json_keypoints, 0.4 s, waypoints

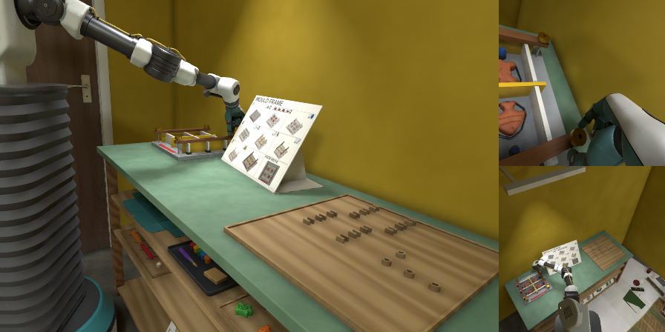R 388 -711 875, -1 0 -100, 96 -26 0, 20, tips 15 22 124, 16 72 126, 6 43 74, -10 40 66, -21 39 60. Base. Camera -1048 -721 1126, 96 -5 -27, -4 -100 5
{"arm": {"points": [389.1, -710.6, 995.2, 368.9, -705.5, 875.3, 407.9, -716.2, 875.1], "thumb": [15.2, 21.9, 124.1], "index": [15.6, 71.5, 125.6], "middle": [6.5, 43.1, 74.3], "ring": [-9.8, 40.1, 66.1], "little": [-21.5, 38.9, 59.6]}, "base": [0.0, 0.0, 0.000]}

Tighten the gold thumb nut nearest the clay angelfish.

{"arm": {"points": [390.4, -711.1, 994.7, 373.6, -706.9, 874.8, 406.3, -716.6, 874.7], "thumb": [15.2, 26.1, 124.1], "index": [15.6, 66.2, 125.6], "middle": [6.5, 43.2, 74.5], "ring": [-9.8, 40.5, 65.7], "little": [-21.3, 38.9, 59.7]}}
